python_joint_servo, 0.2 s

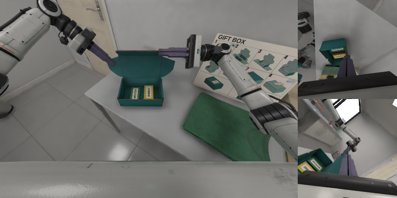R joints 52 30 -37 69 133 -72 59, 563 -53 256, 1 100 0, 70 -1 71, 2. L joints 82 37 -65 55 109 -90 -71, 598 193 181, 0 -62 -79, 100 -1 1, 2. Torso joints 332. Base. Head 0 54. Camera 143 0 491, 58 0 -81, 0 -100 0
right.servo_j([0.907, 0.530, -0.638, 1.207, 2.330, -1.255, 1.021])
right.gripper.move(0.002)
left.servo_j([1.429, 0.638, -1.140, 0.962, 1.909, -1.575, -1.243])
left.gripper.move(0.002)
torso.move(0.332)
base.move(0.000, 0.000, 0.000)
head.move(0.001, 0.948)

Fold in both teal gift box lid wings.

right.servo_j([0.828, 0.501, -0.556, 1.231, 2.257, -1.290, 0.540])
right.gripper.move(0.000)
left.servo_j([1.432, 0.632, -1.142, 0.951, 1.911, -1.584, -1.240])
left.gripper.move(0.000)
head.move(-0.001, 0.948)
